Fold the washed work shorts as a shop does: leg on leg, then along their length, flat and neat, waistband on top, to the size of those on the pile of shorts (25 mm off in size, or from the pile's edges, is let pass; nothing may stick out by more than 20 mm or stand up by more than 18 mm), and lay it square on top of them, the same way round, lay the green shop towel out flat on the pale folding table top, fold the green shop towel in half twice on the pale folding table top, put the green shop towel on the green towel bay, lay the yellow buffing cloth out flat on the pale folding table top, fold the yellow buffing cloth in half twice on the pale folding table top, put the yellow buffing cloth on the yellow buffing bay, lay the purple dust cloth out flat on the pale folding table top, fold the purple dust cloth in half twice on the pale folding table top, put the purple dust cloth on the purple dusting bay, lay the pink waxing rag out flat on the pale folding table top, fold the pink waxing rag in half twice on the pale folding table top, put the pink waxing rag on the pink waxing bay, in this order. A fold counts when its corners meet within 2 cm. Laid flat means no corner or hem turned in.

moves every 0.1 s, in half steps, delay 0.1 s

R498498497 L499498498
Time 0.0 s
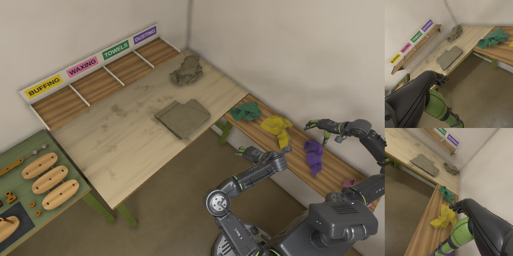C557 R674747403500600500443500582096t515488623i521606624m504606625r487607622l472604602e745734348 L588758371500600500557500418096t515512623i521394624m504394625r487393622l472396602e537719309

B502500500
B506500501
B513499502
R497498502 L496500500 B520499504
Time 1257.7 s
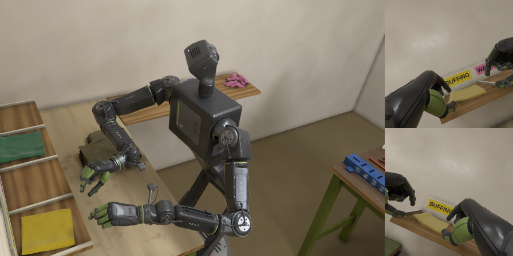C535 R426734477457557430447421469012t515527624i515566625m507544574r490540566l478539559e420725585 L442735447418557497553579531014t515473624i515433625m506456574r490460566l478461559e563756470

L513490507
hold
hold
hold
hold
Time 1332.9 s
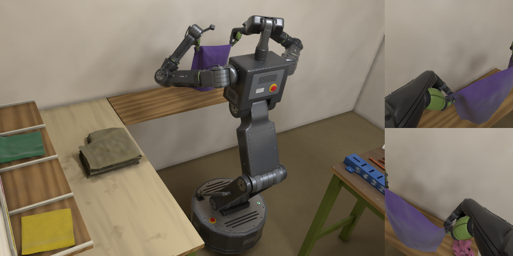C535 R574713784463593494443483581000t509538624i518546624m507545563r490543556l478542551e672708783 L521713754526592528539517409000t515461625i517446626m507455562r490457556l478458551e479730685

B499502507
B498504514
B497506521
B497508528
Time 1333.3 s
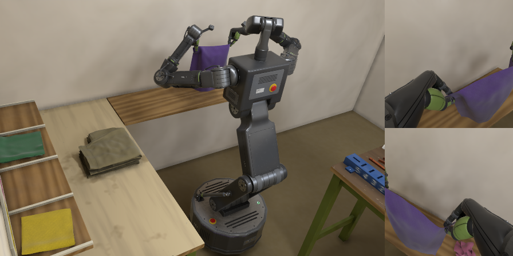C535 R570713782463593493441483579000t509538624i518546624m507545563r490543556l478542551e669708783 L518713751525592529541517410000t515461625i517446626m507455562r490457556l478458551e478730682

B496510534
B495511540
B493513546
B493514553
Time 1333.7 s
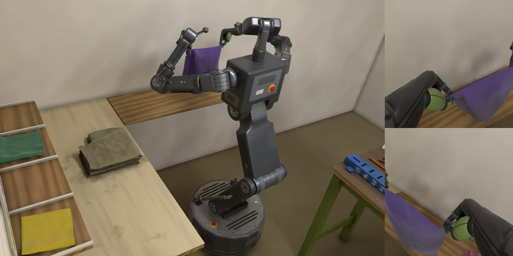C535 R556713774464593489433483572000t508538624i518546624m507545563r490543556l478542551e656708786 L507713738521592532551517415000t515461625i517446626m507455562r490457556l478458551e475730667

B492516557
L501498496 B491517562
B491519567
B491519570
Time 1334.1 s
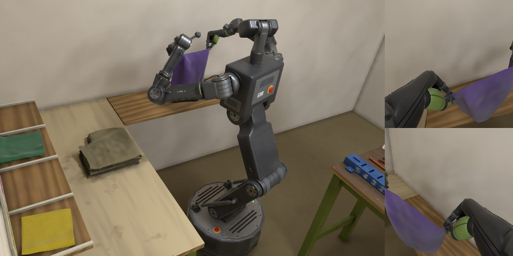C535 R534713758467593483421483559000t508538624i518546624m507545563r490543556l478542551e632708787 L493713714515592535565517426000t515461625i517446626m507455562r490457556l478458551e474730639

B490521574
B489521577
R503498497 B488522581
B488523582
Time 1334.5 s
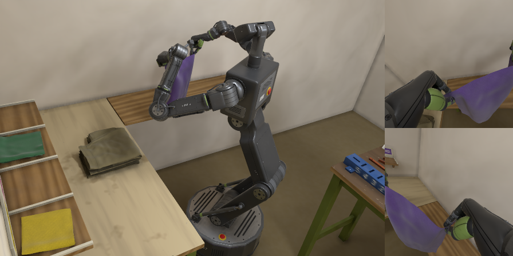C535 R511713732472593476410483540000t508539624i518546624m507545563r490543556l478542551e601708783 L481713680507592537580517442000t515461625i517446626m507455562r490457556l478458551e479730604

B488523583
B488523584
B488523585
B488523585
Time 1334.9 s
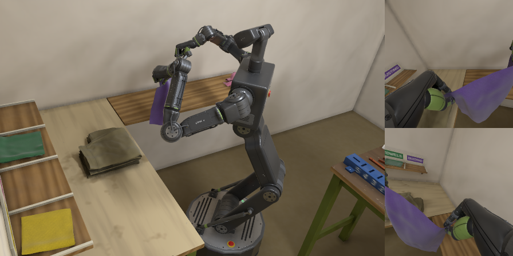C535 R494713698478593470403483516000t508539624i518545624m507545563r490543556l478542551e568708770 L478713639498592538592517464000t515461625i517446626m507455562r490457556l478458551e495730566

B488523584
B488523583
B488523582
B489522580
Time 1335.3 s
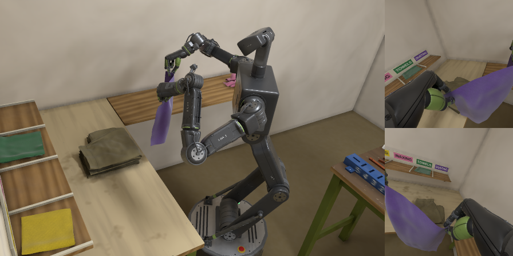C535 R485713660487593465402483491000t507539624i518545624m507545563r490543556l478542551e538708748 L485713600488592536598517488000t514461625i517446626m507455562r490457556l478458551e520730532

B489521576
B490520573
B490520570
B491518565
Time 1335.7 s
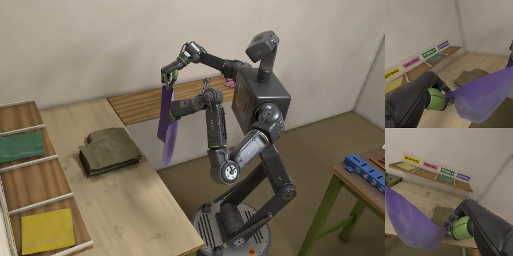C535 R487713621496593463407483466000t507539624i518545623m507545563r490543556l478542551e514708716 L501713563479592532598517513000t514461625i517446626m507455562r490457556l478458551e557730504

B492517561
B493516557
B493514551
B494512544
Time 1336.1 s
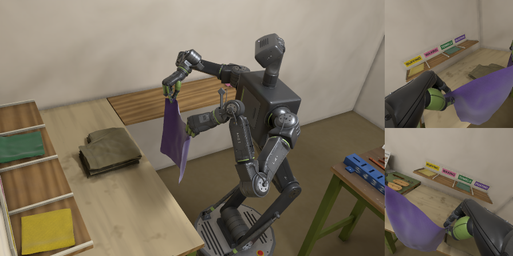C535 R492713598502593463414483453000t507539624i518545623m507545563r490543556l478542551e505708699 L516713543474592529594517528000t514461625i517446626m507455562r490457556l478458551e576730495

B495511540
B496509533
B496507526
R500498503499500499500 B497506520
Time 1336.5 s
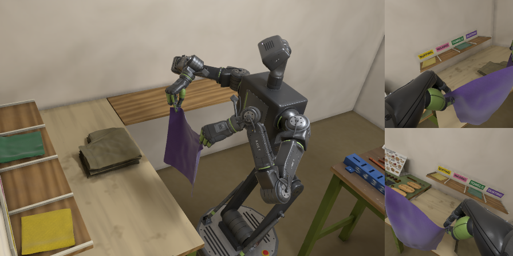C535 R499713582506593463420483443000t507539624i518545623m507545563r490543556l478542551e499709680 L529713529471592525590517539000t514461625i517446626m507455562r490457556l478458551e598730488

B498504513
B499502506
hold
hold
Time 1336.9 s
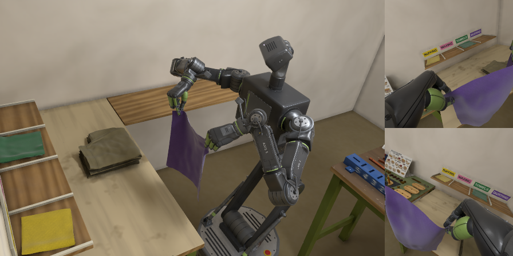C535 R501713578508593463421483441000t507539624i518545623m507545563r490543556l478542551e498709677 L532713526471592525589517542000t514461625i517446626m507455562r490457556l478458551e602730487

hold
hold
hold
hold
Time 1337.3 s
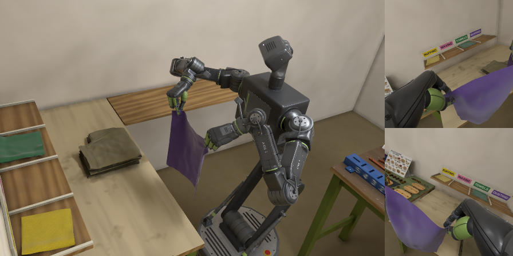C535 R500713578508593463421483441000t507539624i518545623m507545563r490543556l478542551e498709677 L532713527471592525589517542000t514461625i517446626m507455562r490457556l478458551e602730487

hold
hold
hold
hold
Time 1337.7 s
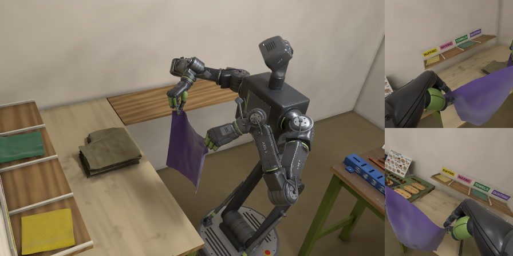C535 R500713578508593463421483441000t507539624i518545623m507545563r490543556l478542551e498709677 L532713527471592525589517542000t514461625i517446626m507455562r490457556l478458551e602730487

hold
hold
hold
hold
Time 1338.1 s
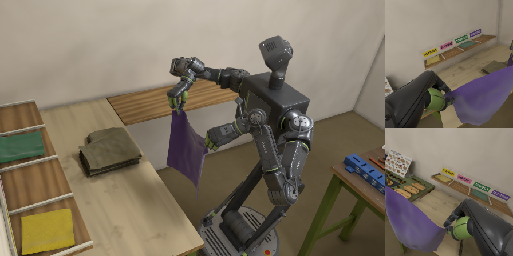C535 R500713578508593463421483441000t507539624i518545623m507545563r490543556l478542551e498709677 L532713527471592525589517542000t514461625i517446626m507455562r490457556l478458551e602730487

hold
hold
hold
hold
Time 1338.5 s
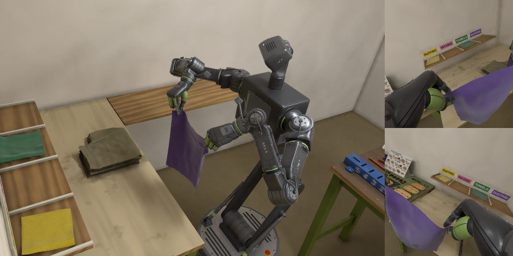C535 R500713578508593463421483441000t507539624i518545623m507545563r490543556l478542551e498709677 L532713527471592525589517542000t514461625i517446626m507455562r490457556l478458551e602730487

hold
hold
hold
hold
R501510501501500499500 L501510501500500497500e511496494
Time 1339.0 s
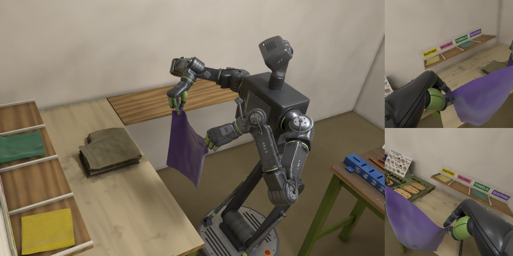C535 R500713578508593463421483441000t507539624i518545623m507545563r490543556l478542551e498709677 L532713527471592525589517542000t514461625i517446626m507455562r490457556l478458551e602730487

R503524503506500497500 L501524501500500494500e523492489
R504538504508500494500 L504538501501500490500
R504546504510500493500 L507546501503500489500
R501554504511500491500 L506554503501500487500
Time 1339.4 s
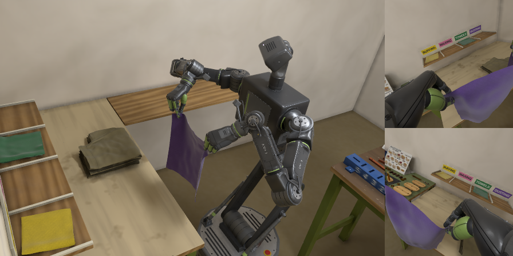C535 R501718579510594466421487440000t507539624i518545623m507545563r490543556l478542551e498710677 L532718527475594525590513542000t514461625i517446626m507455562r490457556l478458551e605729486

R500562506513500493500 L506562506501500484500
R500566506513502493500 L506566506501500484500
R501568504514502491500 L506568503501500484500
R503566506514500491500 L504568501501500484500
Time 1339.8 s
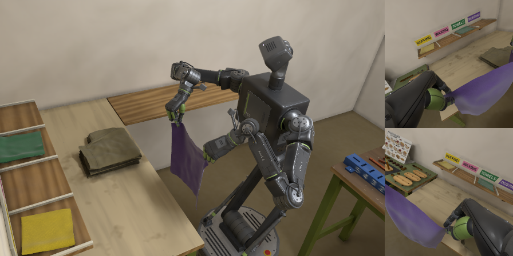C535 R501732580515596475420497440000t507540624i518545623m507545563r490543556l478542551e499715678 L533732528485595526591503542000t514461625i517446626m507455562r490457556l478458551e608735487

R503564506513500493500 L503568500501500484500
R501558507511502491500 L504560501500502486500
R501552507510500493500 L504550501500500486500
R501540507508500494500e501508499 L504538501501500490500
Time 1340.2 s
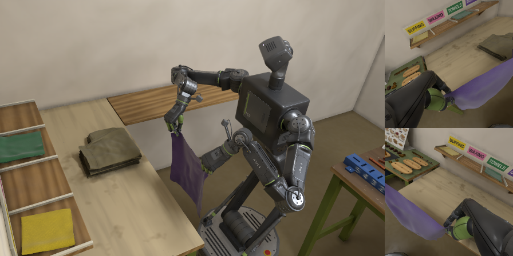C535 R501746582522596484420508441000t507540624i518545623m507545563r490543556l478542551e500720677 L534746528496596527591492541000t514461625i517446626m507455562r490457556l478458551e611740488

R503528503507500496500 L503528503501500493500
R503514503 L503514500
L501502501
hold
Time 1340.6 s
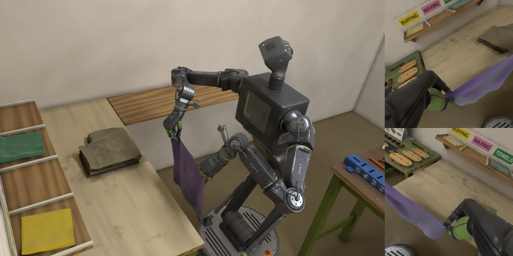C535 R501753582525596489420514441000t507540624i518545623m507545563r490543556l478542551e500722677 L534753528502596528590486541000t514461625i517446626m507455562r490457556l478458551e612742489

hold
hold
hold
R503500500 L503500500
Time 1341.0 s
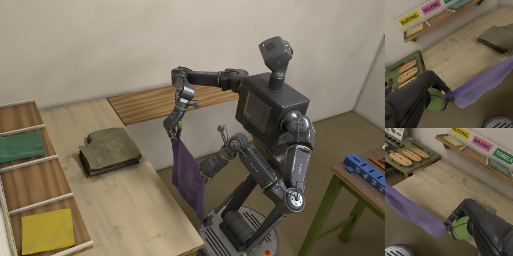C535 R501753583525596489420514441000t507540624i518545623m507545563r490543556l478542551e500722677 L534753528502596528590486541000t514461625i517446626m507455562r490457556l478458551e611742489

R503508500e500510497 L503510500e501506499
R503524500e500526497 L503524500e500522500
R503540500e501540499 L503538500e500538500
R501550501e500546500 L501548501e501548501
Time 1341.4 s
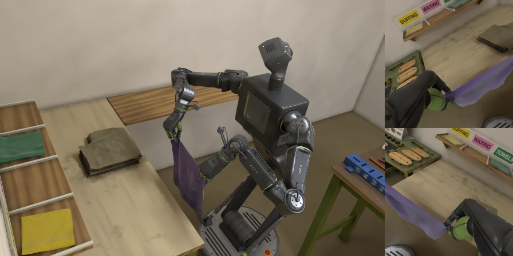C535 R501756582525596489420514441000t507540624i518545623m507545563r490543556l478542551e500724677 L534756528502596528590486541000t514461625i517446626m507455562r490457556l478458551e612744489

R501550501e500548500 L501550501e501548501
R501546501e500548500 L501548501e501548501
R501540501e500544497 L503542500e499544501
R501540501e499542499 L503540500e499542501
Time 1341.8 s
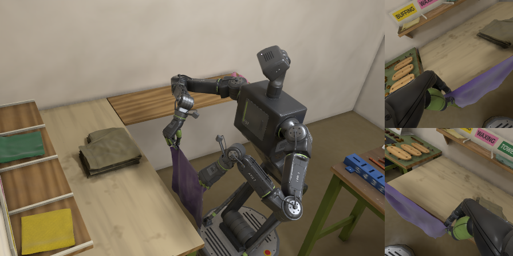C535 R501767583525596489420514441000t507540624i518545623m507545563r490543556l478542551e500734678 L534767528502596528590486541000t514461625i517446626m507455562r490457556l478458551e613755489

R501538501e499542499 L501538501e497540500
R503528500e499538496 L501528501e493536499
R503512500 L501512501
hold
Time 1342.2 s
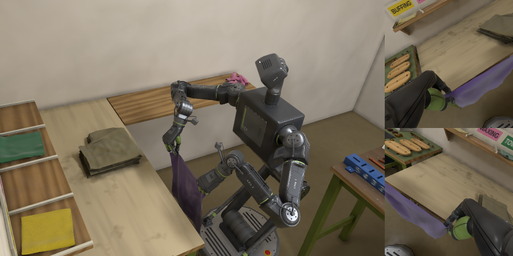C535 R501775583525596489420514441000t507540624i518545623m507545563r490543556l478542551e500743677 L534775528502596528590486541000t514461625i517446626m507455562r490457556l478458551e612763489

R500496500 L501496499
hold
hold
hold
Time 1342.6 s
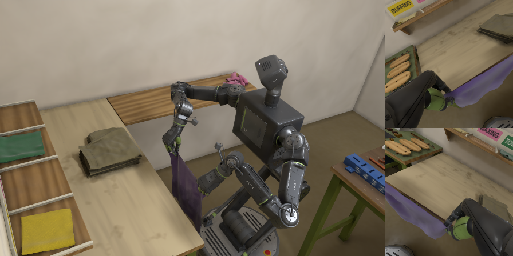C535 R501775582525596489420514441000t507540624i518545623m507545563r490543556l478542551e500744677 L534775528502596528590486541000t514461625i517446626m507455562r490457556l478458551e612764489

hold
hold
hold
hold
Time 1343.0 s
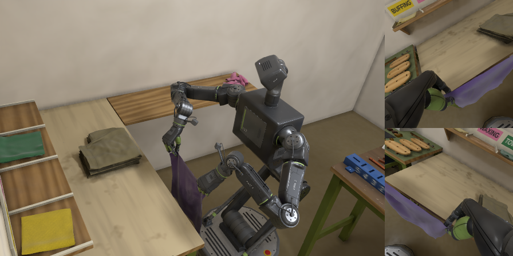C535 R501775582525596489420514441000t507540624i518545623m507545563r490543556l478542551e500744677 L534775528502596528590486541000t514461625i517446626m507455562r490457556l478458551e612764489

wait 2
L501498501
hold
R500504500 L500504500
R497514497501500499500 L496516496500500497500
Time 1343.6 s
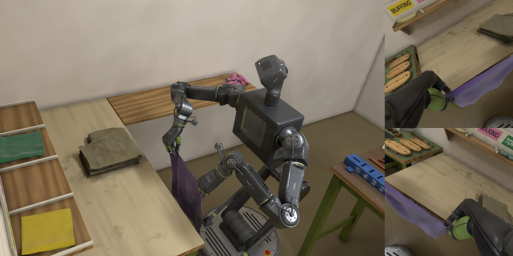C535 R501775582525596489420514441000t507540624i518545623m507545563r490543556l478542551e500744677 L534775528502596528590486541000t514461625i517446626m507455562r490457556l478458551e612764489

R491528494503500497500 L490528490
R486540492503500497500 L484536487501500496500
R480546486503500497500 L480542483503500494500
R476548482503500494500 L474544480503500494500
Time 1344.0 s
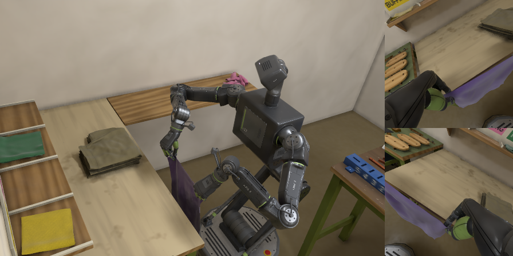C535 R498784580527596491421517441000t507540624i518545623m507545563r490543556l478542551e500747675 L531783525506596529589482541000t514461625i517446626m507455562r490457556l478458551e612766490

R472544480503500494500 L470542479501500496500
R467536482504502496500 L465536479501500496500
R465528479504502496500 L459532479503500494500
R459524476504500496500 L455528475503500494500
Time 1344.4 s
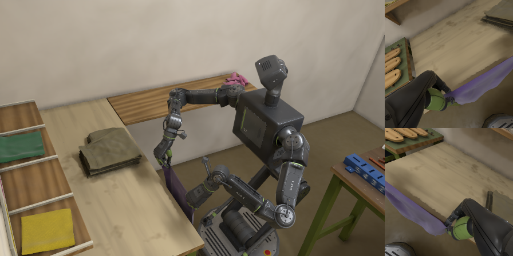C535 R491792576532595494421522442000t507540624i518545623m507545563r490543556l478542551e500751670 L523792520510595531589478540000t514461625i517446626m507455562r490457556l478458551e608768492

R457522475504500493500 L456528473503500494500
R456520473504500493500 L455524472503500494500
R452520472504500496500 L452522472503500494500
R449518469504500496500 L449518472503500494500
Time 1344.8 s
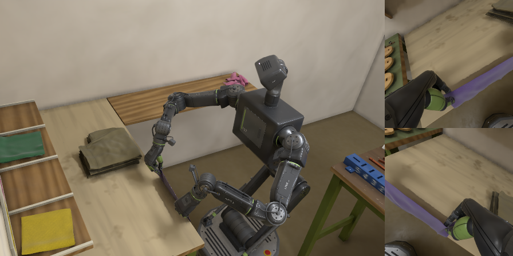C535 R482797571536593497423528443000t507540624i518545623m507545563r490543556l478542551e499752664 L514797515515593533588472539000t514461625i517446626m507455562r490457556l478458551e602768495

R449514469504500496500 L452516472503500494500
R452510469504500496500 L455510472503498494500
R459506473503502497500 L460506475501498496500
R467502479501502499500 L466502480500500497500
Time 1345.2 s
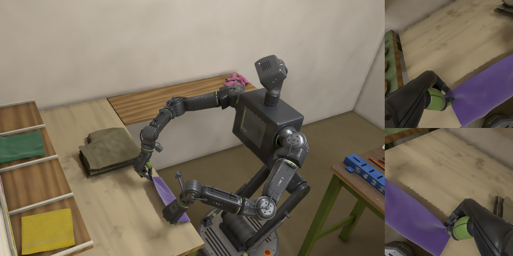C535 R471800564540592500424533444000t507540624i518545623m507545563r490543556l478542551e498752652 L504801509519591536586467539000t514461625i517446626m507455562r490457556l478458551e592765499

R479498487501500499500 L476498487
R490496496
hold
R503496500
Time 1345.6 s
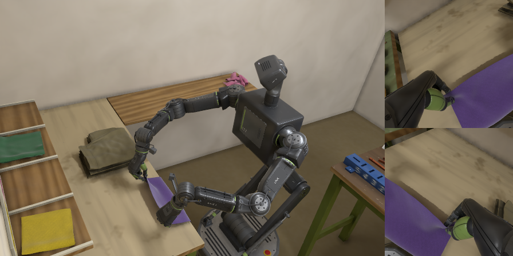C535 R467801562541591501425535444000t507540624i518545623m507545563r490543556l478542551e498751645 L499801507520591536586466539000t514461625i517446626m507455562r490457556l478458551e586763501

L503498500
hold
hold
hold
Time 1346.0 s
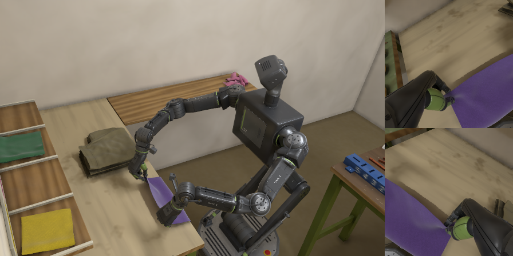C535 R467800562541591501425534444000t507540624i518545623m507545563r490543556l478542551e498751645 L499801507520591535586466539000t514461625i517446626m507455562r490457556l478458551e586763501

B501500500
B508500500
B519500500
B531500499
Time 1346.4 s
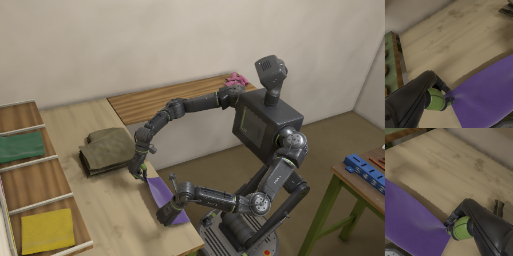C535 R465800561541591500424534444000t507540624i518545623m507545563r490543556l478542551e495751643 L497800505520592535586467539000t514461625i517446626m507455562r490457556l478458551e583763499

B540500499
B546500499
B548500499
B546500499
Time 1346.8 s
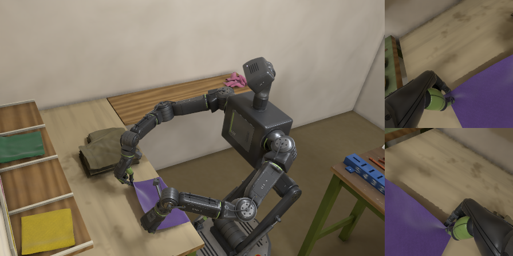C535 R449801552541591501424535444000t507540624i518545623m507545563r490543556l478542551e483751636 L482801496520591535586466538000t514461625i517446626m507455562r490457556l478458551e571763492

L507494504500500500500 B542500499
B533500499
B522500499
B510500500
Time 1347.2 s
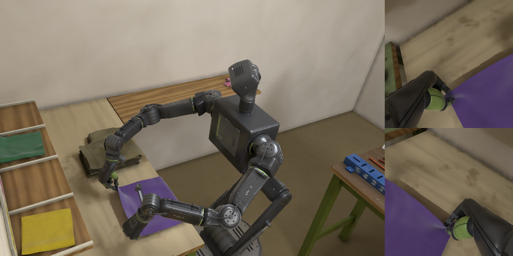C535 R435801544541591500424535445000t507540624i518545623m507545563r490543556l478542551e468751628 L467802488521591536586465538000t514461625i517446626m507455562r490457556l478458551e555763483

R507494504
hold
hold
hold
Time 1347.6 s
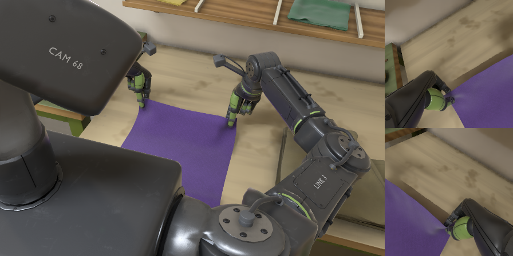C543 R531660429470591472518534592000t507540624i518545623m507545563r490543556l478542551e565611347 L470660448509591460463466414000t514461625i517446626m507455562r490457556l478458551e402622394

hold
hold
hold
hold
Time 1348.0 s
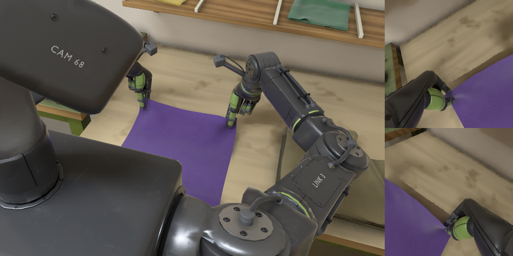C543 R531660430470591472518535592000t507540624i518545623m507545563r490543556l478542551e565611347 L470661449509591460463466414000t514461625i517446626m507455562r490457556l478458551e402622395

hold
hold
hold
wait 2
R500500502 L500498502
